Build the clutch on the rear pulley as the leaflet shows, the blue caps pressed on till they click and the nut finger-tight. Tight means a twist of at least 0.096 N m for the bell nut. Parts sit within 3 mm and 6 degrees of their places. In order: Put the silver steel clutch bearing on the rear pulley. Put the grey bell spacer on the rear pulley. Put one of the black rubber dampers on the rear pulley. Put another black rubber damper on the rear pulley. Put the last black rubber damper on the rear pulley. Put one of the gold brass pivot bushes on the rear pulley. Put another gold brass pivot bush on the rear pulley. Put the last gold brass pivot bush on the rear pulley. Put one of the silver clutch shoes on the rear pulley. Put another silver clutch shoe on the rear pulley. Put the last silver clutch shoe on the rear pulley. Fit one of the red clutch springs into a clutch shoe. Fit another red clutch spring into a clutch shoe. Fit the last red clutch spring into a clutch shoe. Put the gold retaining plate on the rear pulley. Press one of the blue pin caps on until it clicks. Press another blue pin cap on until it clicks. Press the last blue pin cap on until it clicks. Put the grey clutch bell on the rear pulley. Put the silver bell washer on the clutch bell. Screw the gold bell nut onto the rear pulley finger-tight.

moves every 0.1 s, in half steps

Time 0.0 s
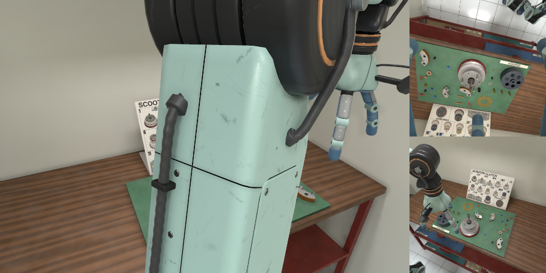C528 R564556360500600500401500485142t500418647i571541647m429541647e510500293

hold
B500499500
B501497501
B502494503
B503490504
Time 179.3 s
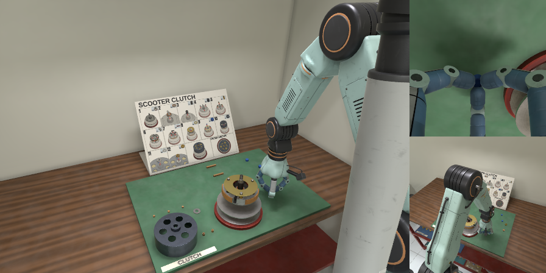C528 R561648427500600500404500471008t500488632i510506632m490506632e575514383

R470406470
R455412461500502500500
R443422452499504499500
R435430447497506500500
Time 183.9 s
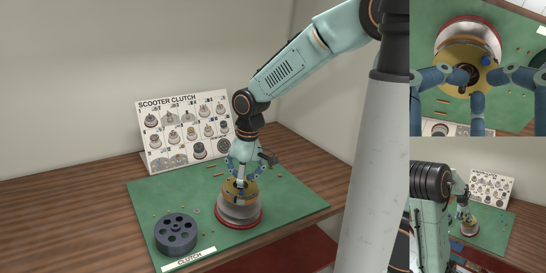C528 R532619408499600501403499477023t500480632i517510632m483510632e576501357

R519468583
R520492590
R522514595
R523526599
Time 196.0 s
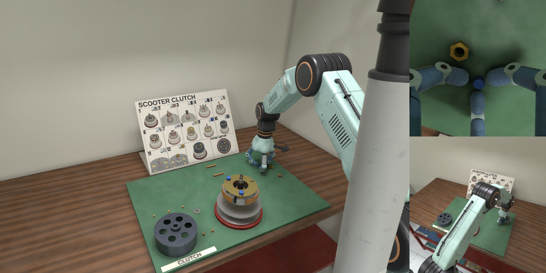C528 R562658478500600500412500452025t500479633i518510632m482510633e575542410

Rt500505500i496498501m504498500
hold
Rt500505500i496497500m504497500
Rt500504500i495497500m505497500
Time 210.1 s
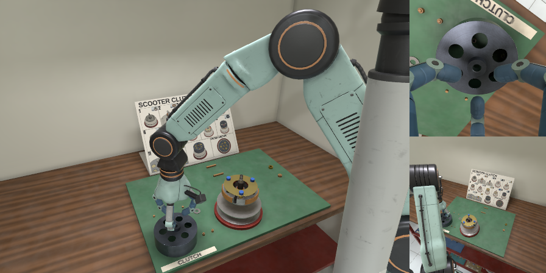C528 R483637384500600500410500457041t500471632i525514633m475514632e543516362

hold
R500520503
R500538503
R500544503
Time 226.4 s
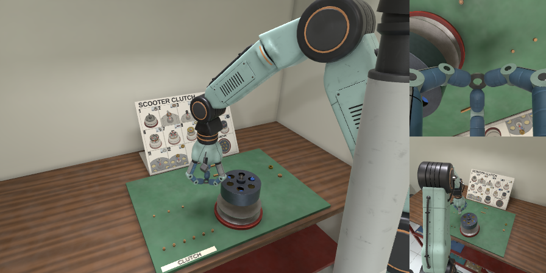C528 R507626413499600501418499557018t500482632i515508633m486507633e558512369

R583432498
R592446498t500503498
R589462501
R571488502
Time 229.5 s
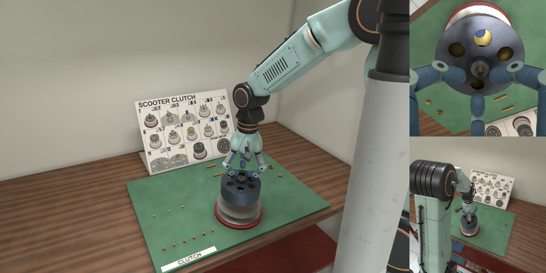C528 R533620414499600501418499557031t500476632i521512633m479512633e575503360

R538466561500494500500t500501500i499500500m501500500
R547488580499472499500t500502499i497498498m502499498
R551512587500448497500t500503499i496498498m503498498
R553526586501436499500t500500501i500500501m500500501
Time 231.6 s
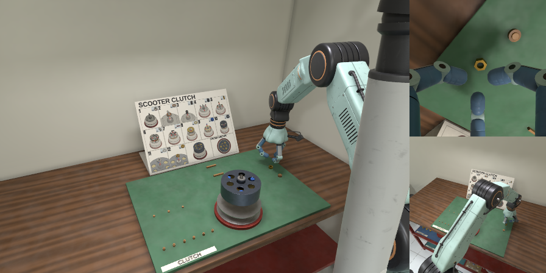C528 R573648478500600500422500437027t500478633i518511633m481511633e581535407

R499518496500482500500
R497538494500466500500
R497544494500474500500
R497540497
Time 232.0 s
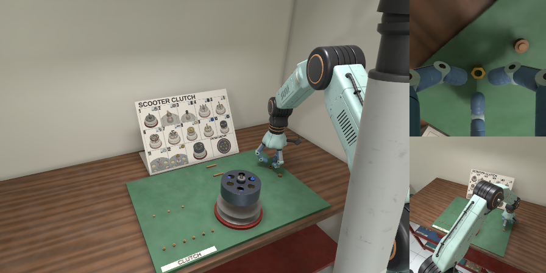C528 R573654477500600500434500425027t500478633i518511633m481511633e580538408

R500528500
R501514501t500505500i495497500m504497500
R503506500
Rt500505500m504497500
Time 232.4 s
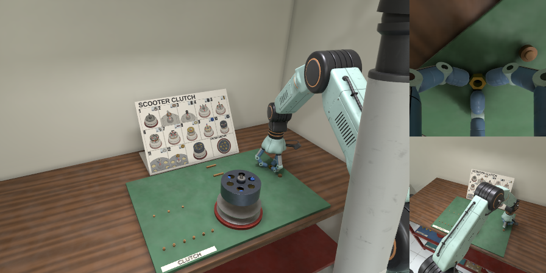C528 R573658477500600500434500425020t500481633i515509633m484509633e580540410

R500500500t500504500i495497500m505498500
Rt500504500i495497500m505498500
Rt500504500i495497500m505498500
Rt500500499i498499498m501499499
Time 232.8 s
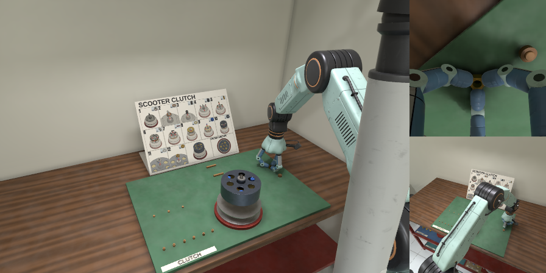C528 R573658477500600500434500425013t500485633i512507634m487507634e580540410

Rt500501498i495497496m504498497
Rt500504496i493496493m507496494
Rt500504497i494496495m506497495
Rt500503499i495498497m504498497
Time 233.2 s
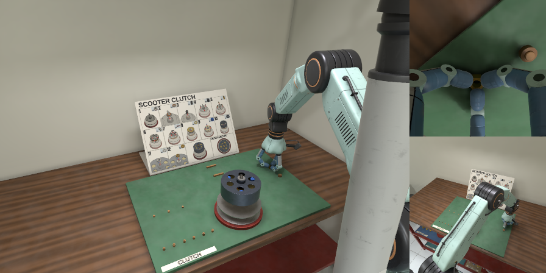C528 R573658477500600500434500425012t500485632i511506632m488507632e580540410

R500496500t500502499i496498498
R499478499
R497458494
R487438476
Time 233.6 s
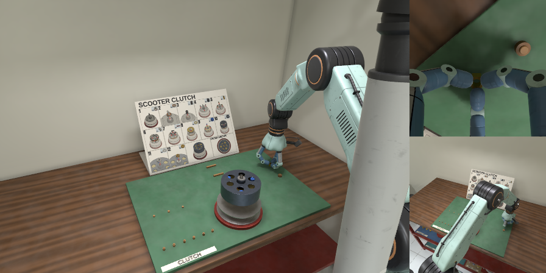C528 R573655476500600500434500425011t500485632i511506632m488507632e580537408

R474428458499498499500
R460428441499488499500
R452436427500476500500t500503498i495497497m505497497
R450444420500468500500t500504497i494496496m506497496
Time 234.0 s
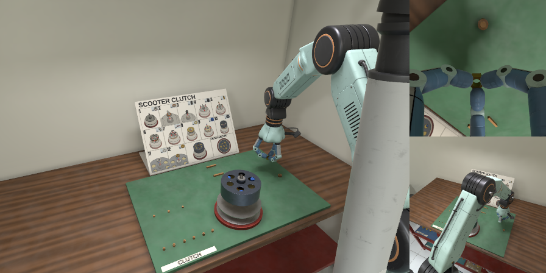C528 R565638464500600501441501419011t500485632i511506632m488507632e578523395

R447452417497462500500
R446458415497460500500
R449460415497460500500m506496496
R451462415497460500500
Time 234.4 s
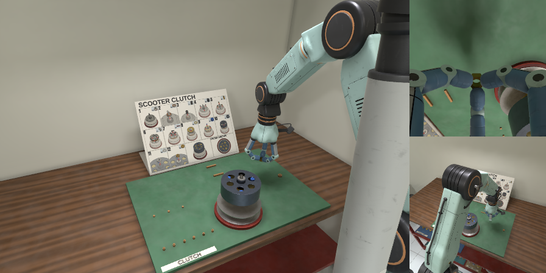C528 R553628445500600501467501406011t500485632i511506632m488506632e575512380

R451466415499460501500
R449468415499460501500
R446470415497460500500
R447470422497462500500
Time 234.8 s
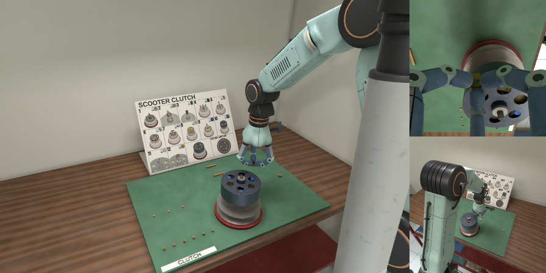C528 R542621427500600501496501400011t500485632i511506632m488506632e575505366

R452470435499466501500
R460478446499476501500
R470492456497488500500
R481508476t500504498i496497497m505497497
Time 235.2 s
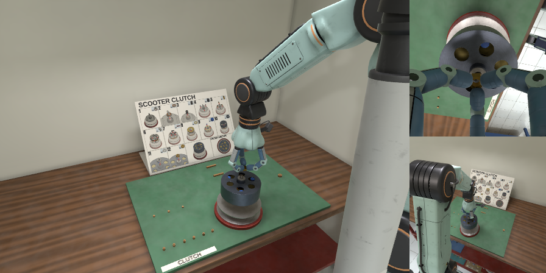C528 R534616414500600500515500401011t500485632i511506632m488506632e576502359

R491518492500498500500t500503498i497498497m504498497
R497514500
R499504501499500501500
R500500500
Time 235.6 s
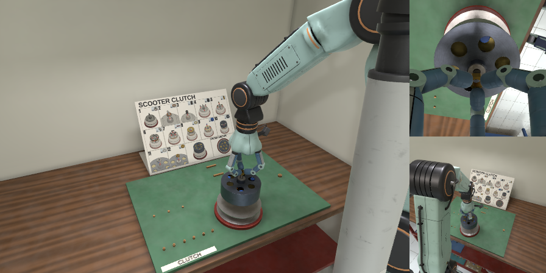C528 R532619413500600500515500401011t500485632i511506632m488506632e575503360

hold
hold
R499504499
R499508499
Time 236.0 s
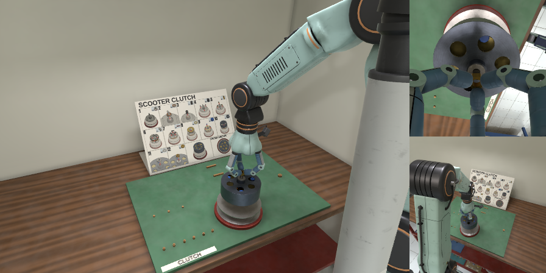C528 R532620413500600500515500401011t500485632i511506632m488506632e575503360

R499510499
R501510499
R501510499
R500510500500508500500
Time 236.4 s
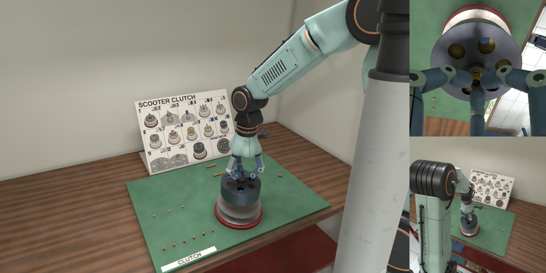C528 R532622413500600500514500401011t500484632i511506631m488506632e574503361

R500506500500548500500i497497498m503497497
R500504500500592500500t500504498i496497498m504496497
R500504500500610500500t500505498m505496497
R500504500500616500500i495496498
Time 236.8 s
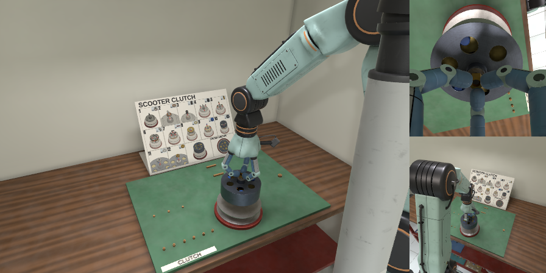C528 R532622413500600500450500414011t500485632i511506631m488507632e574503361

R501502499500616500500
R501502499499616499500t500505497m505495496
R501502499499616499500
R503502497500614500500
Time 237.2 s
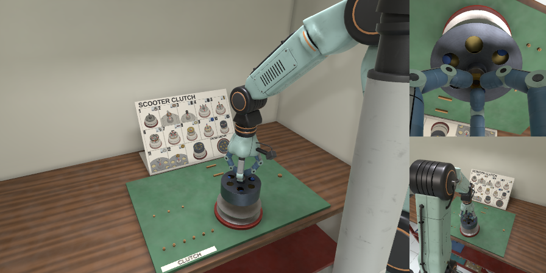C528 R532622413500600500401500483011t500485632i510506632m488507632e574503361

R503502497500614500500
R503502497499616501500
R503502497499616501500
R503504497500614500500
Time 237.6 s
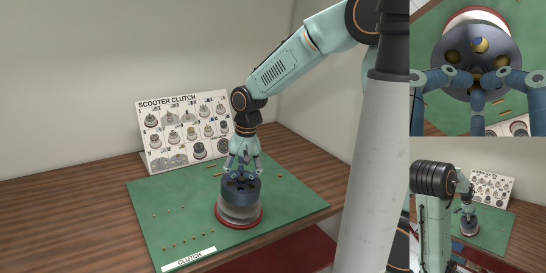C528 R532622413499600500424499565011t500485632i510506632m487507632e574503361

R501502496499618499500
R503502494499614499500
R503502494500614500500i497496497
R501504493500616500500m507493495
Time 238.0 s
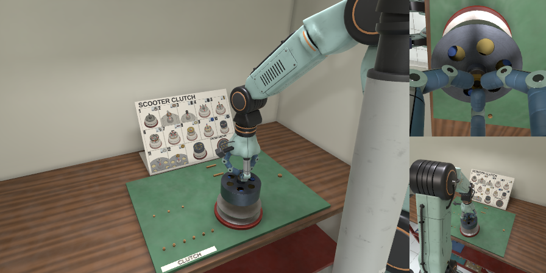C528 R532622413500600500500500600011t500486631i510507632m487508632e574503361

R501504493500616500500
R501504493500616500500i496495497
R501504493499616501500
R500504494499616501500
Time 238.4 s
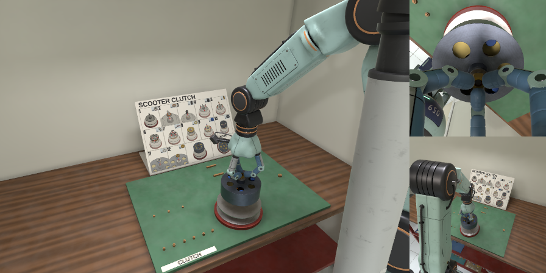C528 R532622413499600500570500572011t500487631i512508632m488507632e574503361

R499504493499616499500m506494495
R499504493499616499500i494494496
R499504496500614500500i493494496
R499504496500606500500
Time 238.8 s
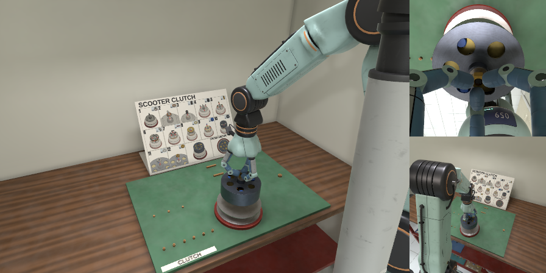C528 R532622413500600500599500483011t500486631i513507632m489506632e574503361

R499504496500568500500
R499504496499524499500
hold
Rt500503498m505497496
Rt500502499i494497497m504498497
R500506497t500501499i498499499m501499499
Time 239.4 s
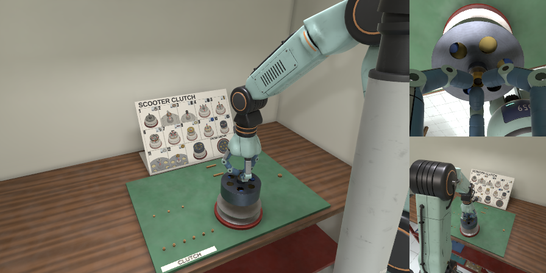C528 R532622413500600500593500464012t500485631i514506632m489505631e574503361

R500510497500492500500t500499500i501501500m499501500
R499510499500452500500t500497500i503502500m497502500
R497506497500408500500t500496500i503502501m496502500
R499502499500388500500
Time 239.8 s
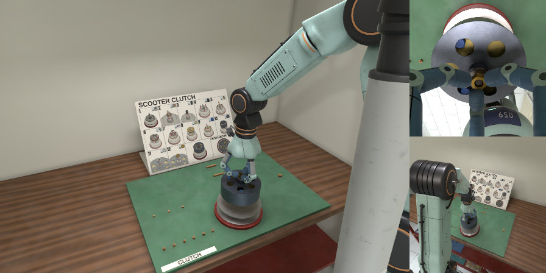C528 R532623413500600500600500500017t500483631i516509632m487506631e573503361

R499500499500388500500t500499500
R500500497500386500500i500499500
R501500499500386500500i500499500
R500500500500388500500
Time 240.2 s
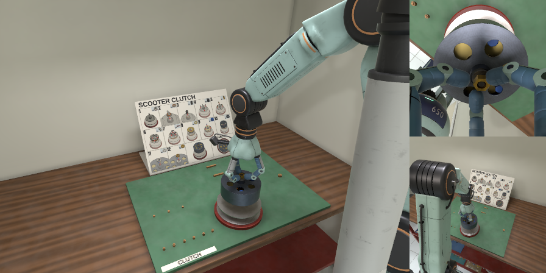C528 R532623412500600500565500576020t500482631i518509633m485507631e574503361

R500502500500388500500
R500502500500386500500
R500500500500384500500m499501501
R500500500500386500500m500502501
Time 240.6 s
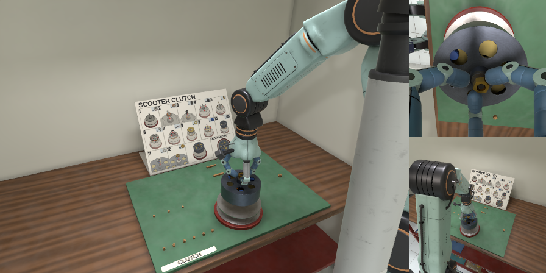C528 R532623412500600500494500600021t500482631i518508633m483506631e574503361

R500500500499388499500m501503500
R500500500499386499500
R499500501500386500500
R500500500500386500500m503501499
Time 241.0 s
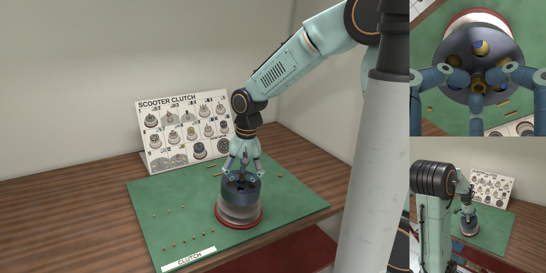C528 R532623412500600500414500551022t500482631i518508633m482508632e574503361

R500500500500386500500
R500500500500388500500
R500500500500386500500
R500502500500386500500m502499499
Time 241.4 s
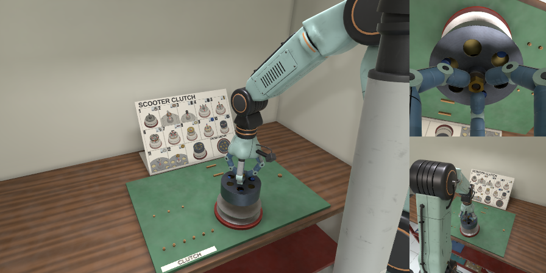C528 R532623412500600500406500467021t500482631i518508633m484509632e574503361

R500502500500386500500
R499500501500386500500m500499500
R499498501500386500500
R499498501501386501500
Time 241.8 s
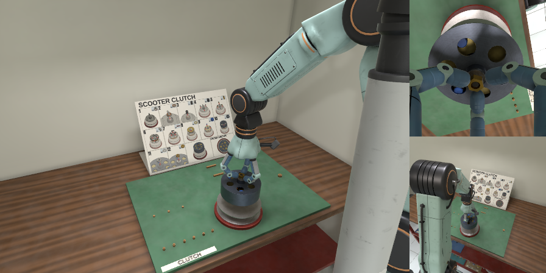C528 R532623413500600499465500406021t500481631i518508633m485508631e573504362

R497500500501394501500m499500500
R499500499500434500500
R500500500t500500501i500501500m499501501
R501500501500498500500
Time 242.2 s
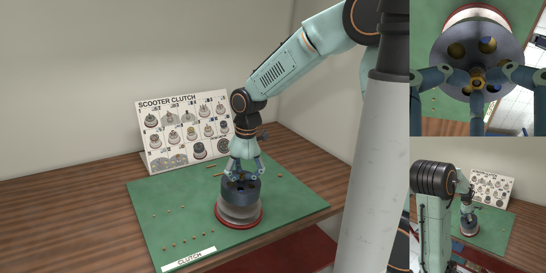C528 R532623413500600500515500401021t500481631i517508633m484508631e573504362

Rt500499501
Rt500504501i495499500m504499501
hold
Rt500505500i495498500m504498500
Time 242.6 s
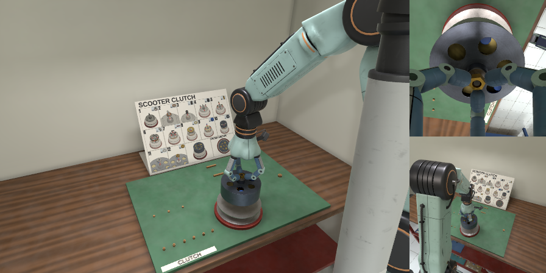C528 R532623413500600500515500401017t500483633i514508633m486508633e573504362

Rt500499500i496497500m505497500
R500500497500508500500t500501499i498499499m501499499
R500500497500548500500t500504497i495497496m504498497
R500502500500590500500t500507495i492496493m507496494
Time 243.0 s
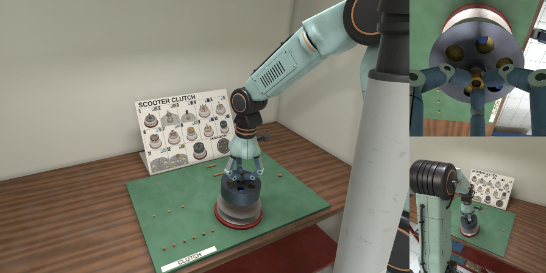C528 R532623413500600500507500400014t500483633i513507633m488507633e573503361

R500502500500610500500t500508495i491496493
R501500499500614500500i492496495m507496495
R501500499500616500500
R501500499499614499500i494495496
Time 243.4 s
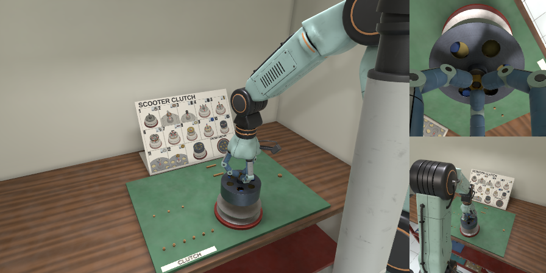C528 R532623413500600500431500427012t500484632i511507631m488506632e573503362

R503500497499612499500
R501500496500612500500
R503500494500616500500
R503500494500614500500
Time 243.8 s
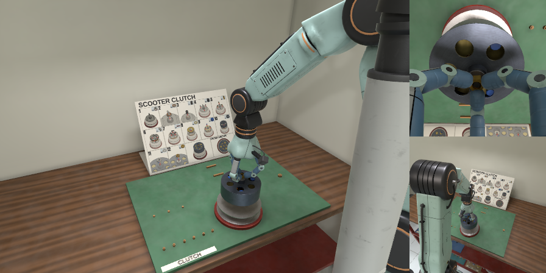C528 R532623413500600500401500517012t500485632i511507631m487507632e573503362

R503502494500612500500
R503502494500614500500
R503502494500614500500
R501500493500616500500t500504498m509494494
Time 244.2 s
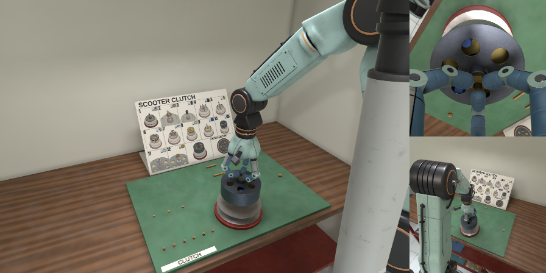C528 R532623413500600501449500586012t500487631i511508632m487508632e573503361

R500500494499616501500
R500502494499614501500i494493495
R500502494499614499500m510492493
R500502494499614499500
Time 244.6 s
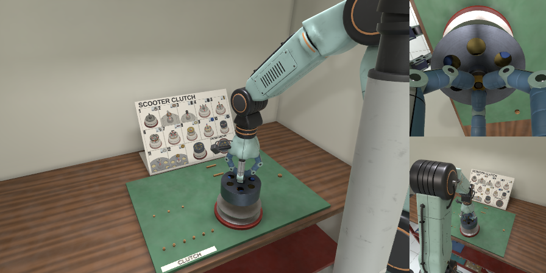C528 R532623413500600500534500594012t500487631i512509632m488508632e573503362

R500502494500612500500t500503499
R500502494500612500500m509493493
R500500494500614500500
R499500496500616500500i492494494
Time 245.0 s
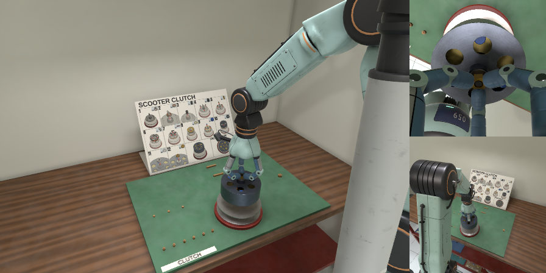C528 R532623413500600500589500546012t500486632i513508632m489508632e574503361

R499502496500616500500
R497504497500606500500
R497504497499566499500
hold
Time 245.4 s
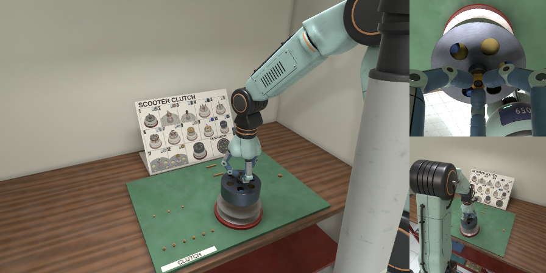C528 R532623413500600500594500465012t500486632i513507632m490507632e573503362

Ri491495494m507495495
hold
Rt500503498i493496495m505496496
Rt500501500i497499499m502499499
Rt500499500i501500500m499501500
R499502499t500497500i503501500m497502500
Rt500496500i503501500m496502500
hold
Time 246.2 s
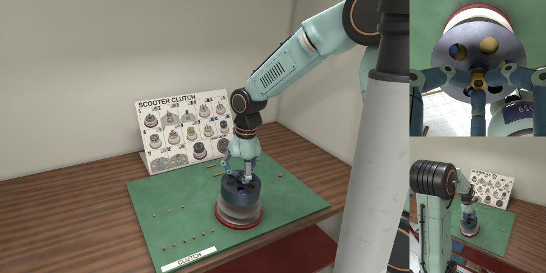C528 R532623413500600499593500464017t500483632i516509632m487508632e573504362

hold
hold
R500500500500492500500m498501500
R500500500500452500500
